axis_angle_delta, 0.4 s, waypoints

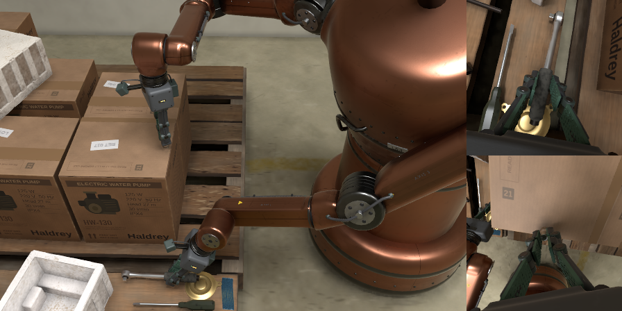R 538 -455 349, 0 1 -100, -34 -94 -1, 13. L 687 -273 32, 32 -36 -88, -74 -67 1, 25. Camera 1014 328 1172, -48 -52 -71, -73 69 -1

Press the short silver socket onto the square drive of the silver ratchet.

right position: 0.0 0.0 2.4; gripper: 0.1
left position: -1.1 0.5 5.0; rotation: 0.30 -0.95 -0.07 0.6; gripper: 0.0
